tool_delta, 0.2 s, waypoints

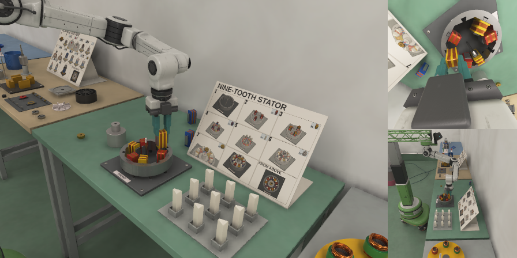R -86 480 907, 0 100 0, -89 0 -46, 28. Base. Camera 616, 2 46 89, 100 -5 0

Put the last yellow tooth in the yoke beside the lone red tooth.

R501500502500500500472 B500500500
